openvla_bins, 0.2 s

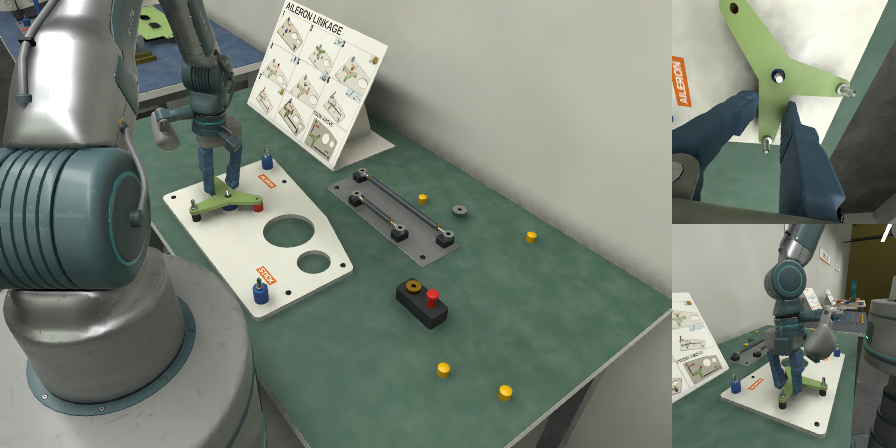R -261 -79 1115, -10 81 58, -85 23 -47, 32. Base. Camera 684, -1 -77 -64

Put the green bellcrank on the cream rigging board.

128 129 128 129 128 128 134 128 128 128
